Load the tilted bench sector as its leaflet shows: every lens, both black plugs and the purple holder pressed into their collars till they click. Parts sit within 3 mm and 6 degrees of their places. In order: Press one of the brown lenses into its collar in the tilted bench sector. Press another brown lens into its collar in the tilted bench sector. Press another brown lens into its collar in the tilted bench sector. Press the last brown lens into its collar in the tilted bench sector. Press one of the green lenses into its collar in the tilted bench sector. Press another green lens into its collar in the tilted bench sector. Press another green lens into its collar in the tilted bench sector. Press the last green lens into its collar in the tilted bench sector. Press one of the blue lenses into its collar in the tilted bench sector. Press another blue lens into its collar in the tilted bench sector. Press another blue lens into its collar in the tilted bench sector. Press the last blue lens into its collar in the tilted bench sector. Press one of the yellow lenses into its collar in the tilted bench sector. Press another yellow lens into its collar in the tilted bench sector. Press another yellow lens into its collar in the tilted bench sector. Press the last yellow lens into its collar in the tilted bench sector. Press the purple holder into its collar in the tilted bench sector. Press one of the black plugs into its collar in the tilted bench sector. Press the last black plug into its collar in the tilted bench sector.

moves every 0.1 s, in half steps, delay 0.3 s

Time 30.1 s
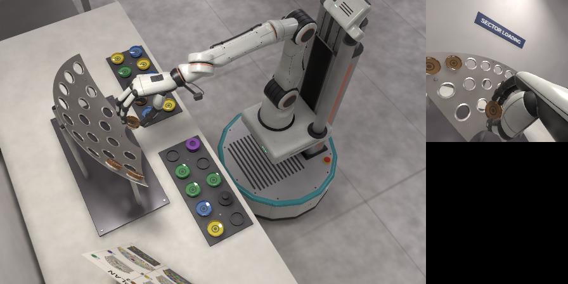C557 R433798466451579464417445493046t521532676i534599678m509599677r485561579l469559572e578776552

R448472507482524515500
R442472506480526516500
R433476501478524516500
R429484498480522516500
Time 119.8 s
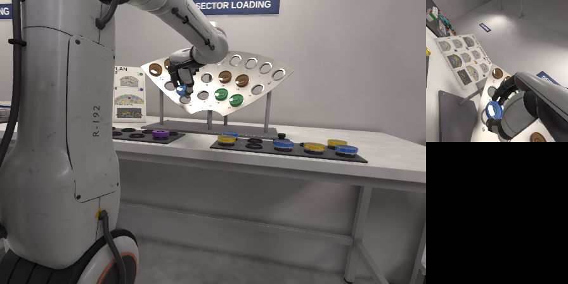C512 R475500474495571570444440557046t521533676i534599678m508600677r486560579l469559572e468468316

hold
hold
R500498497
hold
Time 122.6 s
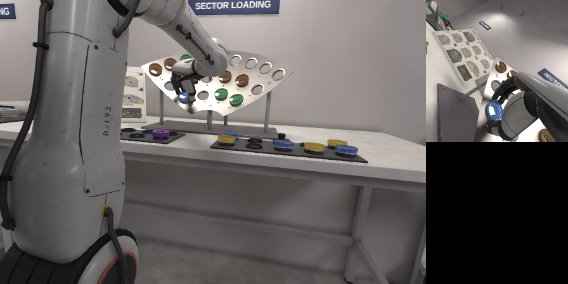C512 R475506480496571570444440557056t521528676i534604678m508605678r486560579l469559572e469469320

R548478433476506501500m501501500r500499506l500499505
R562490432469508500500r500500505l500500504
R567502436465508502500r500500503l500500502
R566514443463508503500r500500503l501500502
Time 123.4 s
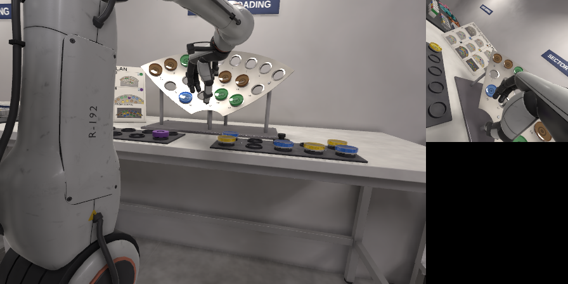C512 R493503457499589545450461577064t521523676i534608678m509609678r486558592l469556583e468468313

R567538454463508501500
R563548456465508502500
R556554461469506500500
R539550472479504501500
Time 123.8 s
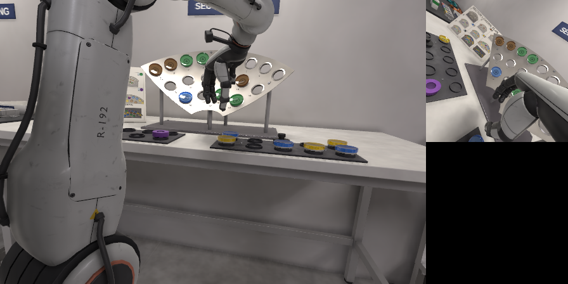C512 R508510445501598520456482588064t521523676i534608678m509609678r486557594l470556585e472469318

R520540485487502500500
R508524494
hold
hold
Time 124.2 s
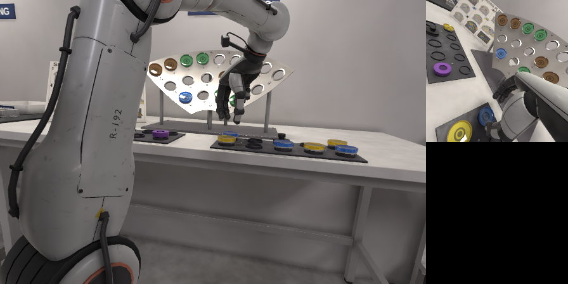C512 R518522437500600501460499592064t521523676i534608678m509609678r486557594l469555585e477470324

hold
R497510500
R497524500t500503500i500497500m500497500
R498532499t500505500i500495500m500495500
R500530497i500495500m500495500
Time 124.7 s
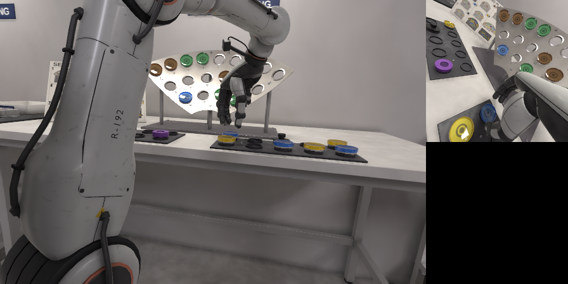C512 R519523437501600500460500592064t521523676i534608678m509609678r486557594l469555585e478470324

R498524499t500504500i500495500m500495500
R500518500t500504500i500495500m500495500
R501510498i500495500m500495500
Rt500499500i500499500m500501500
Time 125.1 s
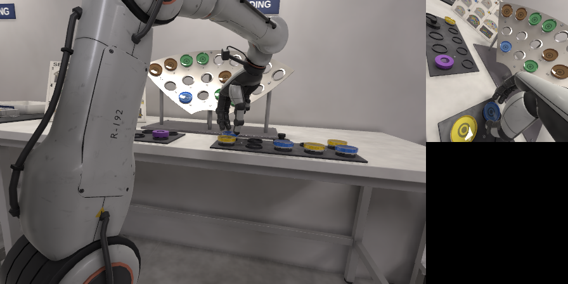C512 R518530437500600500460500592054t522528676i534603678m509604678r486557594l469555585e477470324

Rt501513498i499495499m500495498r500501498l501500498
Rt502528494i498488497m499488496r500500496l501501496
Rt503539489i498482495m499482494r500500496
R498498499t503536489r500500496l501501496
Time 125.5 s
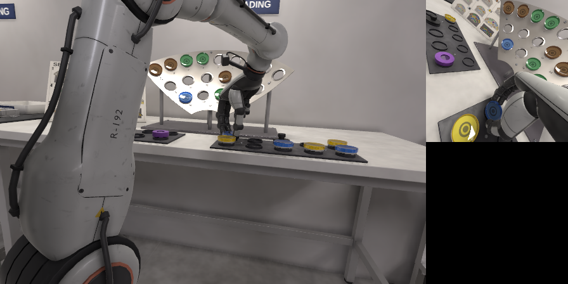C512 R518532437501600500460500592049t522530677i534600678m509601678r486557593l470555584e477470324

Rt503537489i497480495m500481494r500500496l501501496
Ri497480495r500500496
R498494499r500501496l500501497
R498476499503500500500r500501496l500501497
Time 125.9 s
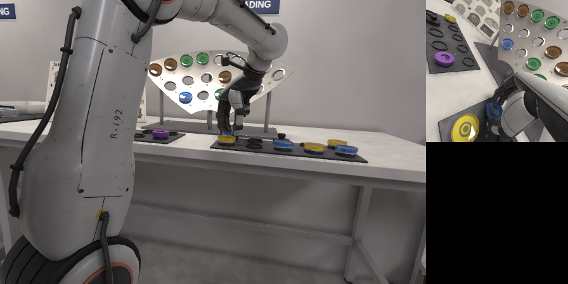C512 R518532437501600500460500592046t522533676i534599678m509600677r486557588l470556580e477470324

R495454503508500499500
R483436514517502498500r499501497l500501497
R471428525525502498500
R463428535532502496500r499502498
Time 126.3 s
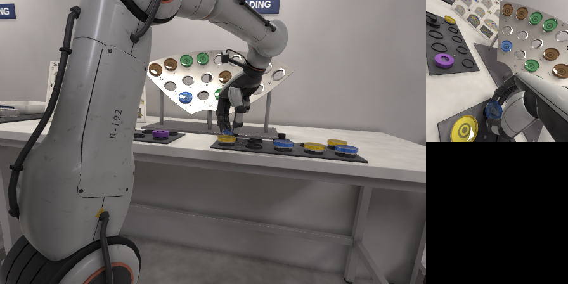C512 R518528438501600502460498592046t521532676i534599678m509600678r487558583l470558575e477470324

R461436540537502497500
R460446542537502497500
R461452543537504497500r500502499l500501499
R459456546538504498500
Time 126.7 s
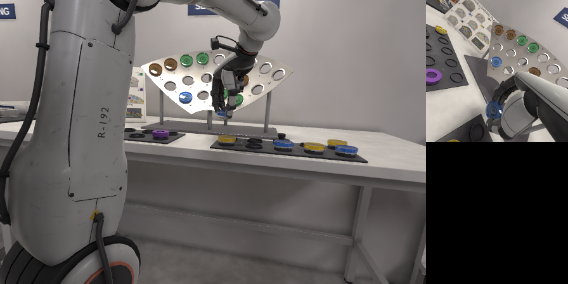C512 R512513445503598522461481590046t521532676i534598678m509600678r486559581l469559573e473469318

R460460548538502498500
R459464552538502498500
R457466558538502498500
R458474566537502497500
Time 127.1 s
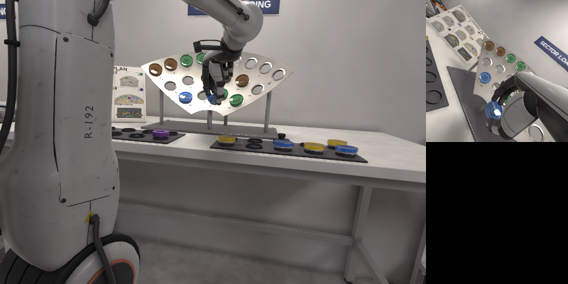C512 R502501459506587549462456581046t521532676i534598678m509600678r486561580l469560572e467468311

R461484569532502496500
R475502558523502498500
R488512539513502500500
R496510520
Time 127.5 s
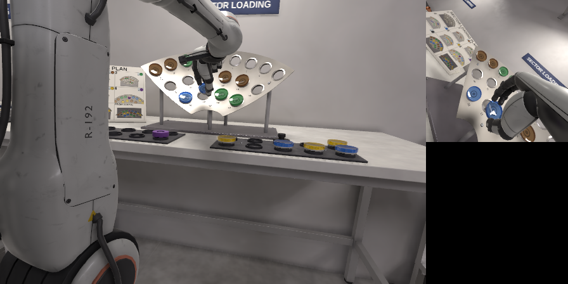C512 R494495472508573568462440570046t521532676i534598678m509600678r486561580l469560572e467468311

hold
R501498498503500500500
hold
hold
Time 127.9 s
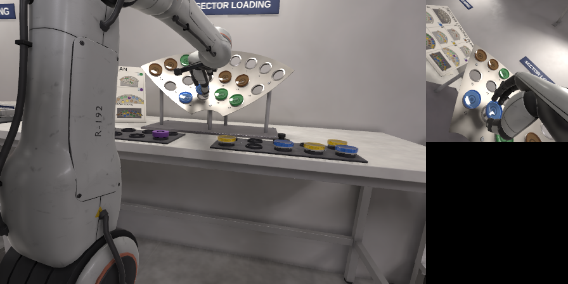C512 R491496480509568573463435566046t521532676i534598678m509600678r486561580l469560572e468468315

hold
hold
R502504504
R502508510
R501512514
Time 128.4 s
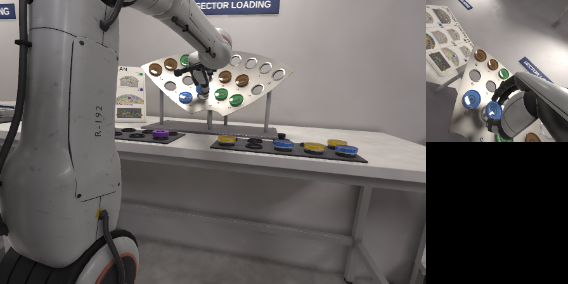C512 R491496480509568573463434565046t521532676i534598678m509600678r486561580l469560572e468468315

R501512514
R501512511t504538489
R501508508
R502506507
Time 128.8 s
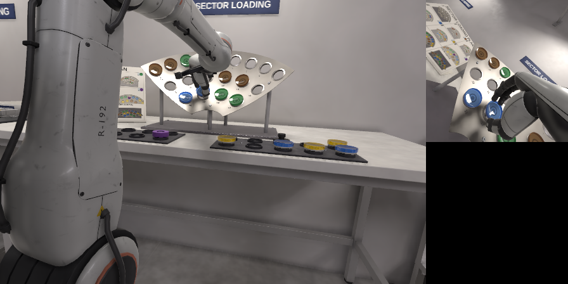C512 R491499483509568573463434565046t521532676i534598678m509600678r486561580l469560572e469469318

R502506507
hold
hold
R500502500t503529493i498486497m499486496
